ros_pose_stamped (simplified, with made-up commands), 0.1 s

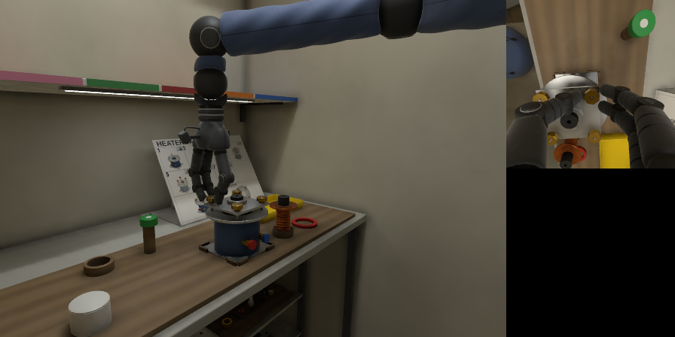R 919 -154 157, 0 0 -100, 99 -12 0, 27, tips 0 -26 176, 15 24 178, -15 24 178. Base. Camera 369 310 344, 66 -73 -17, -74 -67 1
pose: {position: {x: 0.9192, y: -0.1538, z: 0.1570}, orientation: {x: -0.748, y: -0.663, z: -0.001, w: 0.001}}
gripper: {position: 0.0272}
thumb: {thumb_x: 0.0000, thumb_y: -0.0258, thumb_z: 0.1763}
index: {index_x: 0.0152, index_y: 0.0240, index_z: 0.1778}
middle: {middle_x: -0.0152, middle_y: 0.0239, middle_z: 0.1778}
base: {forward: 0.0000, left: 0.0000, turn_left: 0.000}

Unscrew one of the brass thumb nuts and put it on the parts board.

pose: {position: {x: 0.9192, y: -0.1538, z: 0.1570}, orientation: {x: -0.748, y: -0.664, z: -0.001, w: 0.000}}
gripper: {position: 0.0194}
thumb: {thumb_x: 0.0000, thumb_y: -0.0218, thumb_z: 0.1763}
index: {index_x: 0.0152, index_y: 0.0200, index_z: 0.1778}
middle: {middle_x: -0.0152, middle_y: 0.0199, middle_z: 0.1778}
